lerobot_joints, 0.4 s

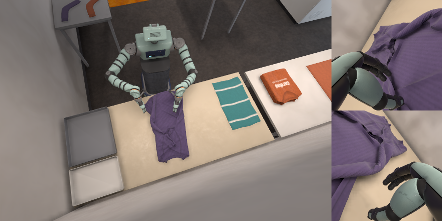R joints 85 63 -54 94 90 -82 60, 650 -192 112, 0 0 -100, 97 26 0, 48, tips 13 9 105, 18 70 105, 3 70 105. L joints 82 34 -34 78 74 -95 54, 696 85 107, 5 -1 -100, -94 34 -5, 40, tips 12 -13 105, 18 -65 105, 3 -66 106. Torso joints 137. Base. Camera 1168 -118 1430, -33 8 -94, 18 98 3
{"right_j1.pos": 85.4, "right_j2.pos": 62.8, "right_j3.pos": -53.6, "right_j4.pos": 94.4, "right_j5.pos": 90.3, "right_j6.pos": -82.0, "right_j7.pos": 60.2, "right_grip.pos": 60, "right_thumb_x.pos": 12.7, "right_thumb_y.pos": 9.1, "right_thumb_z.pos": 104.9, "right_index_x.pos": 17.9, "right_index_y.pos": 69.9, "right_index_z.pos": 105.4, "right_middle_x.pos": 3.3, "right_middle_y.pos": 70.2, "right_middle_z.pos": 105.2, "left_j1.pos": 81.5, "left_j2.pos": 34.0, "left_j3.pos": -34.0, "left_j4.pos": 78.1, "left_j5.pos": 74.0, "left_j6.pos": -94.6, "left_j7.pos": 53.6, "left_grip.pos": 49, "left_thumb_x.pos": 12.4, "left_thumb_y.pos": -13.3, "left_thumb_z.pos": 104.9, "left_index_x.pos": 17.5, "left_index_y.pos": -65.3, "left_index_z.pos": 105.2, "left_middle_x.pos": 3.1, "left_middle_y.pos": -65.9, "left_middle_z.pos": 105.6, "t1.pos": 136.7, "forward.pos": 0.0, "left.pos": 0.0, "turn_left.pos": 0.0}

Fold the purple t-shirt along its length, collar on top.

{"right_j1.pos": 82.9, "right_j2.pos": 64.8, "right_j3.pos": -52.1, "right_j4.pos": 97.1, "right_j5.pos": 92.3, "right_j6.pos": -79.4, "right_j7.pos": 53.6, "right_grip.pos": 60, "right_thumb_x.pos": 12.8, "right_thumb_y.pos": 8.7, "right_thumb_z.pos": 104.9, "right_index_x.pos": 17.8, "right_index_y.pos": 70.1, "right_index_z.pos": 105.4, "right_middle_x.pos": 3.3, "right_middle_y.pos": 69.3, "right_middle_z.pos": 105.2, "left_j1.pos": 76.1, "left_j2.pos": 39.5, "left_j3.pos": -32.6, "left_j4.pos": 89.8, "left_j5.pos": 79.0, "left_j6.pos": -97.8, "left_j7.pos": 55.1, "left_grip.pos": 50, "left_thumb_x.pos": 12.6, "left_thumb_y.pos": -13.0, "left_thumb_z.pos": 104.9, "left_index_x.pos": 17.5, "left_index_y.pos": -65.8, "left_index_z.pos": 105.2, "left_middle_x.pos": 3.2, "left_middle_y.pos": -65.9, "left_middle_z.pos": 105.6, "t1.pos": 136.7, "forward.pos": 0.1, "left.pos": 0.0, "turn_left.pos": 0.0}
